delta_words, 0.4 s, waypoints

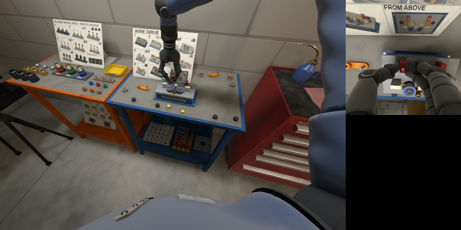R -17 446 652, 0 100 1, 96 0 -27, 10, tips 0 -18 176, 15 15 178, -15 14 178. Base. Camera 535, 0 77 63, 100 0 0

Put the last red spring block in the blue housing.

R down 4 away 1 tipnear 1 tipright 1 close 10t500512495i500490496m500489496 B500500500
